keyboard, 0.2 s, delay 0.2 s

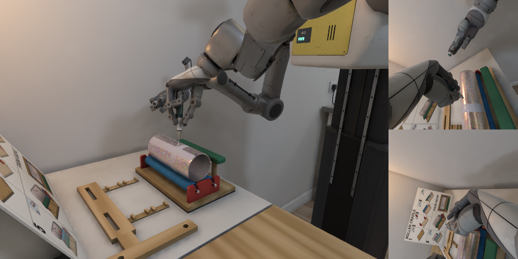R -114 141 776, -23 5 -97, -82 53 22, 3, tips 17 40 134, 25 59 135, 7 59 135, -11 46 60. L -35 165 648, -16 98 -12, 84 7 -53, 2, tips 17 -40 133, 26 -57 135, 6 -59 136, -11 -47 60. Base. Camera 351, 0 28 96, 100 -1 0

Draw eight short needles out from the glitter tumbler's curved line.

R> x3 L> a1 f1 i1 l1 x2 thumb 0 0 -1
